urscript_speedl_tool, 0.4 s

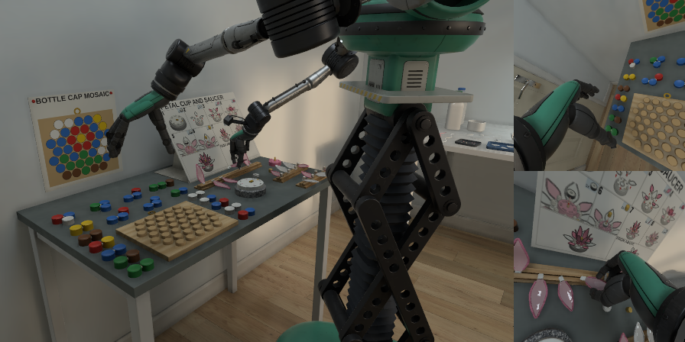R -71 414 1310, -8 100 -3, -48 -1 88, 12, tips 16 27 124, 15 65 126, 7 44 70, -10 40 62, -21 40 56. L -250 230 814, 0 100 0, 99 0 11, 96, tips 15 12 123, 21 -106 124, 4 -106 125, -13 -107 122, -28 -104 102. Base. Camera 476, 0 32 95, 100 -1 0

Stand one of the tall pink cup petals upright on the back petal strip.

speedl(in_tool([-0.001, 0.010, -0.010, -0.03, -0.46, -1.12]), a=5) # right
rq_move(255) # right
set_thumb([0.000, 0.000, 0.000]) # right
set_index([0.000, 0.000, 0.000]) # right
set_middle([0.000, 0.000, 0.000]) # right
set_ring([0.000, 0.000, 0.000]) # right
set_little([0.000, 0.000, 0.000]) # right
speedl(in_tool([0.000, 0.000, 0.000, 0.00, 0.00, 0.00]), a=5) # left
rq_move(0) # left
set_thumb([0.000, 0.000, 0.000]) # left
set_index([0.000, 0.000, 0.000]) # left
set_middle([0.000, 0.000, 0.000]) # left
set_ring([0.000, 0.000, 0.000]) # left
set_little([0.000, 0.000, 0.000]) # left
set_base([0.000, 0.000, 0.000])
